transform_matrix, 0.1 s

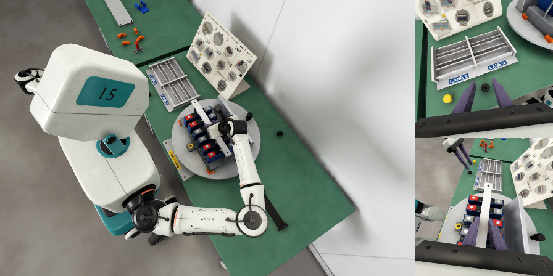R 448 -30 206, 6 57 -82, 99 -10 0, 25. L 346 413 67, 54 -18 -82, -32 -95 0, 48. Base. Camera 106 -384 1096, 30 31 -90, 81 -59 6
right matrix: 0.088 0.995 0.057 0.448 0.813 -0.104 0.573 -0.030 0.576 -0.004 -0.817 0.206; gripper: 0.025
left matrix: 0.777 -0.319 0.542 0.346 -0.262 -0.948 -0.182 0.413 0.572 -0.001 -0.820 0.067; gripper: 0.048
base: 0.000 0.000 0.000

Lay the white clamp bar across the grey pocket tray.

right matrix: 0.100 0.994 0.054 0.448 0.811 -0.113 0.573 -0.029 0.576 -0.013 -0.817 0.195; gripper: 0.000
left matrix: 0.777 -0.320 0.542 0.346 -0.263 -0.948 -0.182 0.413 0.572 -0.001 -0.820 0.067
